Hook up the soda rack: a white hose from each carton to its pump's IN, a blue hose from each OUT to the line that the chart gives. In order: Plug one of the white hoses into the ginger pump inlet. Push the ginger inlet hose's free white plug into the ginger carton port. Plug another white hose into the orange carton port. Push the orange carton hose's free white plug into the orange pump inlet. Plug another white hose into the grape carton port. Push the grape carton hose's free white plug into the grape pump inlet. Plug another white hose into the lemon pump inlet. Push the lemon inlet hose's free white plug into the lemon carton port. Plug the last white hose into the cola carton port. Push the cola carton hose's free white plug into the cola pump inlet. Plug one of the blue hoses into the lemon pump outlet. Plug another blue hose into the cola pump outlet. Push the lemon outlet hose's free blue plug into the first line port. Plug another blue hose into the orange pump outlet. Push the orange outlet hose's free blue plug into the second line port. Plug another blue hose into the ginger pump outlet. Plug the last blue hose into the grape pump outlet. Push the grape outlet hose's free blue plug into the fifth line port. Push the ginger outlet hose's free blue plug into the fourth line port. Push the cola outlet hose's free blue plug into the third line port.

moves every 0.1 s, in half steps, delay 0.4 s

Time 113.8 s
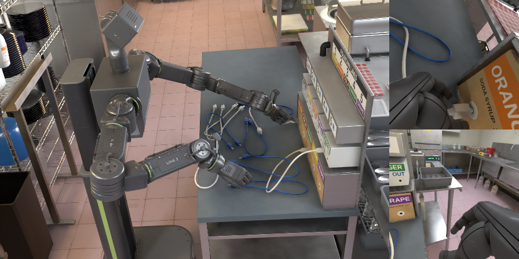C534 R519743536538582544576500435017t512518605i513560605m506537562r492534555l482533550e421698492 L584783678583546468497447415018t513482604i513439605m505463562r492467556l482467550e481736704

hold
hold
hold
L498502502
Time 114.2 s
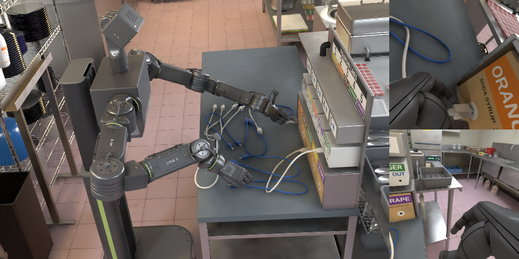C534 R519743536538582544576500435017t512518605i513560605m506537562r492534555l482533550e421698492 L584783678584545470498447415018t513482604i513439605m505463562r492466556l482467551e481737703

L498506502t500498500i500503500e497510492
L498506502t500495500i500505500
L498504502i500505500
Lt500496500i500505500
Lt500496500i500505500
Li500505500
Lt500496500i501506500
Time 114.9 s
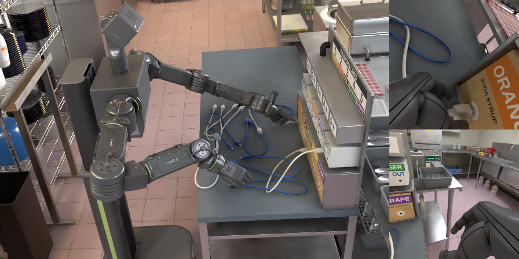C534 R519743536538582544576500435017t512518605i513560605m506537562r492534555l482533550e421698492 L584784678584545470498447415015t513480604i513441605m505463562r492466556l482467551e480738702

Lt500496500i500501500
Lt500491498i501511497l500500499
Lt503475490i505527488m500500498r500500498l500500498
Lt505462479i508538476m500500497
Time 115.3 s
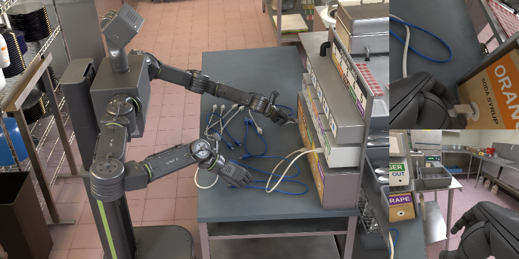C534 R519743536538582544576500435017t512518605i513560605m506537562r492534555l482533550e421698492 L584784678584545470498447415007t513475604i513447606m505463562r492466556l482467551e480738702

Lt506460475i510540472r500500498l501500498
Lm500500497r500500498l501500498
Lr500500498
Lt506461475m500500497r500500498l500500498
Li510541472r500500498l500500498
hold
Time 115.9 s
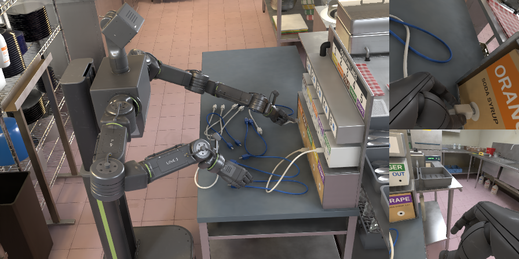C534 R519743536538582544576500435017t512518605i513560605m506537562r492534555l482533550e421698492 L584784678584545470498447415003t513472604i513449606m505463559r492466553l482467548e480738702

Lt506461475m500500498r500500498l500500498
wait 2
L502500502m500500498r500499498l500499499
Le501508490
L506500501
L508500501e500512482
L510500501m500499499r500499499l500499499
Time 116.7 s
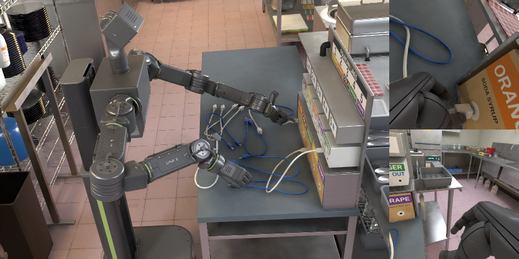C534 R519743536538582544576500435017t512518605i513560605m506537562r492534555l482533550e421698492 L584784678584545470498447415003t514471604i513449606m505463555r492466550l482467545e480738702

L512500501
L514500500e505506477
L518500502
L518500500e505508473
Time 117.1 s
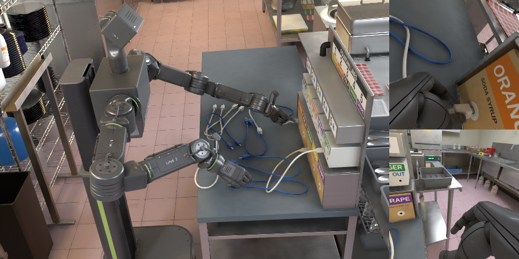C534 R519743536538582544576500435017t512518605i513560605m506537562r492534555l482533550e421698492 L584783678584545470498447415003t513471604i513448606m505463553r492465548l482466544e480740701

L520502500
L522502499
L522502501e509502473
L502504502500500500500e498500502
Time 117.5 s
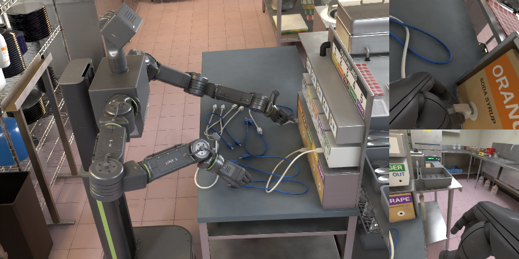C534 R519742536538582544576500435017t512518605i513560605m506537562r492534555l482533550e422698492 L585783678584545470498447415003t511470604i513448606m505462552r492464548l481465543e480741699

Lt509463477r500500499
hold
hold
hold
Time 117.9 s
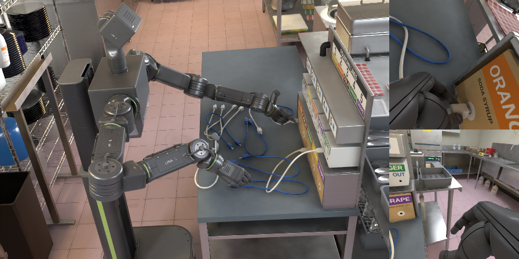C534 R518742536538582544576500435017t512518605i513560605m506537562r492534555l482533550e422698492 L585783678584545470498447415002t509469603i513447606m505462552r492464548l481465543e480742697

hold
L506500501
L506496503
Le501504492
L506496503500500498500
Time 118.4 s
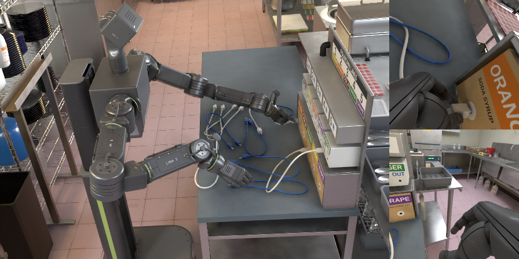C534 R519743536538582544576500435017t512518605i513560605m506537562r492534555l482533550e422698492 L585783678584545470498447415002t510469603i513447606m505462552r492464547l481465543e480742698

hold
hold
hold
L508496501
L508494501
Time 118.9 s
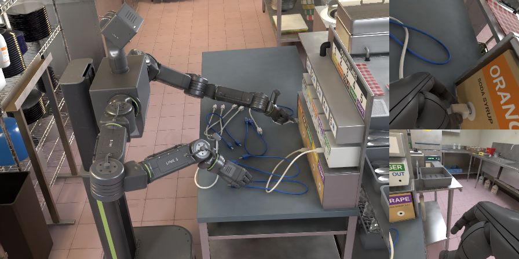C534 R519743536538582544576500435017t512518605i513560605m506537562r492534555l482533550e422698492 L585783678584545470498447415002t509469603i513447606m505462552r492464547l481465543e479742698

Le503502488
hold
hold
hold
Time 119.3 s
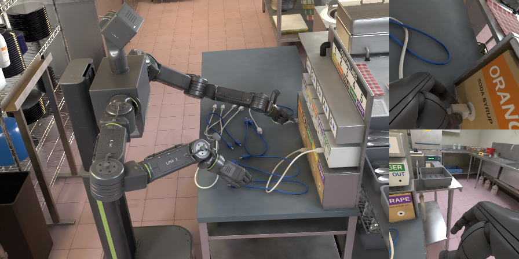C534 R519743536538582544576500435017t512518605i513560605m506537562r492534555l482533550e422698492 L585783678584545470498447415002t509469603i513446606m505462552r492464547l481465543e479743698

hold
L510496499
L512496497
hold
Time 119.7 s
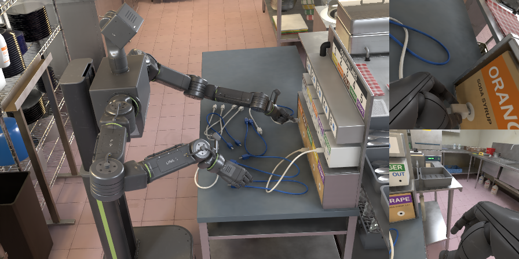C534 R519743536538582544576500435017t512518605i513560605m506537562r492534555l482533550e422698492 L585782678584545470498447415002t508468603i513446606m505462552r492464547l481465543e479743697

hold
L512496499
hold
hold
L510496497e502504486
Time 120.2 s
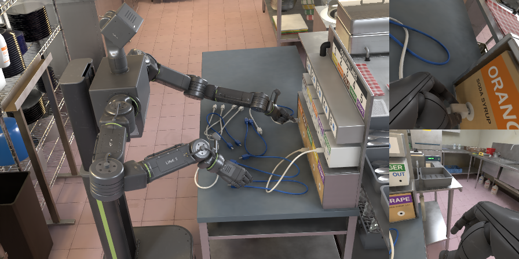C534 R519742536538582544576500435017t512518605i513560605m506537562r492534555l482533550e422698492 L585782678584545470498447415001t508468603i512446606m505462552r492464547l481465543e479743697

L510494497
hold
hold
hold
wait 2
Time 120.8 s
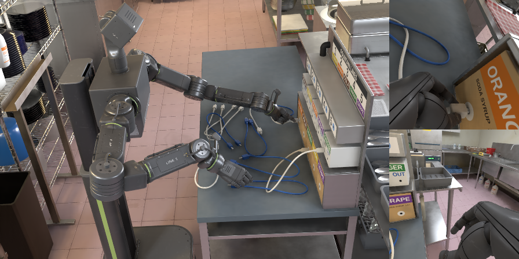C534 R519742536538582544576500435017t512518605i513560605m506537562r492534555l482533550e422698492 L585782678584546470498447415001t508467602i512445606m505462552r492464547l481465543e479744696

L509496495e502504486
hold
L511496493e502508480
hold
hold
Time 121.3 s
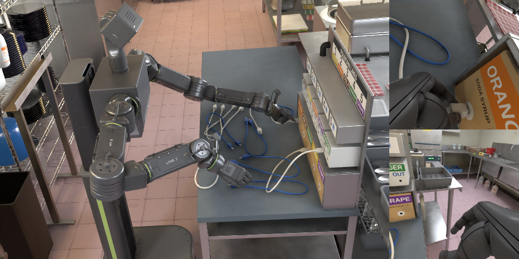C534 R519743536538582544576500435017t512518605i513560605m506537562r492534555l482533550e422698492 L585782678584546470498447415001t508467602i512445606m505462552r492464547l481465543e479744695

L509496495
hold
hold
hold
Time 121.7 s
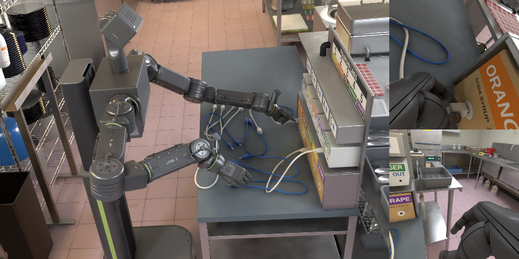C534 R519743536538582544576500435017t512518605i513560605m506537562r492534555l482533550e422698492 L586782677584546470498447415001t508466602i512444606m505462552r492464547l481465543e478745694

L512496497
L514494496
L516494496
hold
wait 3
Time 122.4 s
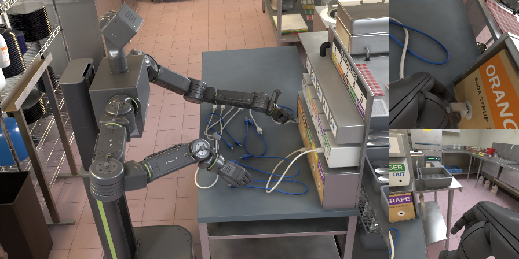C534 R519742536538582544576500435017t512518605i513560605m506537562r492534555l482533550e422698492 L586782677584546470499447415001t508466602i512444606m505462552r492464547l481465543e478746693

L502498498
L496500500
L492502501e490510499
L488504501
hold
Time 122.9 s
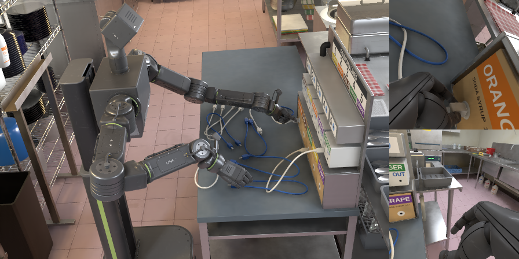C534 R519743536538582544576500435017t512518605i513560605m506537562r492534555l482533550e422698492 L587782677584546470498447415001t508466602i512444606m505462552r492464547l481465543e479745693

hold
hold
hold
L496498502
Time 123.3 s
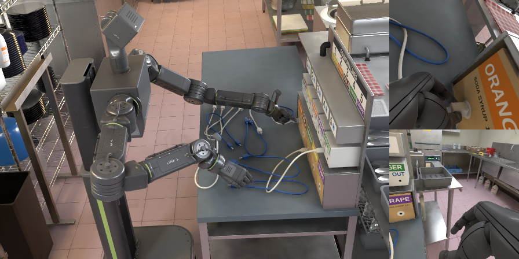C534 R519743536538582544576500435017t512518605i513560605m506537562r492534555l482533550e421698492 L586782677584545470498447415001t510466603i512444606m505462552r491464547l481465543e478746693

hold
hold
L496498502
hold
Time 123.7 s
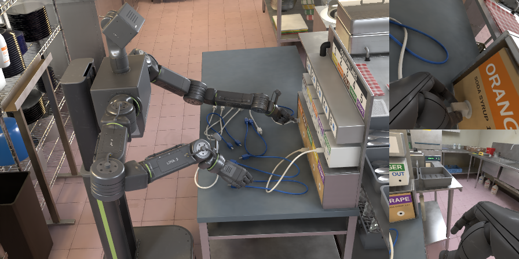C534 R519743536538582544576500435017t512518605i513560605m506537562r492534555l482533550e421698492 L586782677584545470497447415001t510466603i512444606m505462552r491464547l482465543e477747693

hold
L496498502
hold
Lt508467478i509542475
Lt506477488i507535483m500500502r500500501l500500501
Lt503499499i502513495m500501504r500501502l501502505
Lt503513502i501498499m500501508r500502507l500501505
Lt503514501i500495499m500501505r500502507l500501503
Lt502513501i500494500m500500502r500501506l500500502
Lt501505500m500500502r500500504l500500502
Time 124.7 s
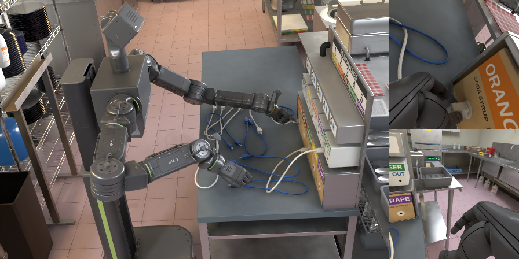C534 R519743536538582544576500435017t512518605i513560605m506537562r492534555l482533550e421698492 L586782677584545470498447415002t510468603i512445606m505462553r491464548l482465543e477746693

Lt500501500i500499500r500500503
L496498502t500499500i500501500m500500503l501501502
L486488504499504506500
L477476507501508510500r500499501
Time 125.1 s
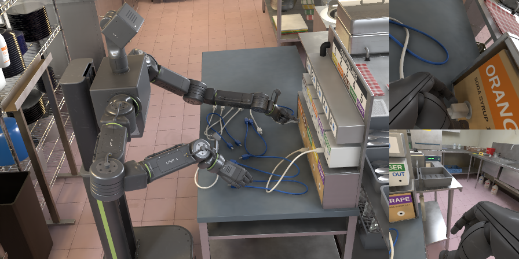C534 R519743536538582544576500435017t512518605i513560605m506537562r492534555l482533550e421698492 L586782677584545470498447415018t513482604i513440605m505463559r492467555l482467548e477746693

L467460510503516512500
L461450511509522511500
L457444509513528507500r500500499
L456444505516532502500
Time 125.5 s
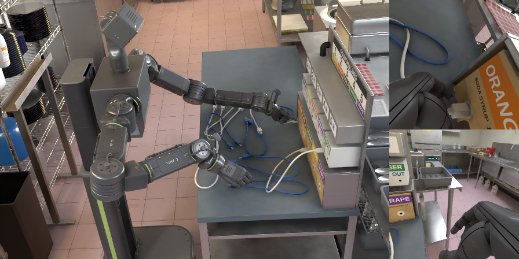C534 R519743536538582544576500435017t512518605i513560605m506537562r492534555l482533550e421698492 L585781677583546469498447415018t513482604i513440605m505463562r492467557l482468550e477747694

L454448501520534498500r500500498
L454448499521536494500
L452450500521536492500e467484564
L452450503521536492500
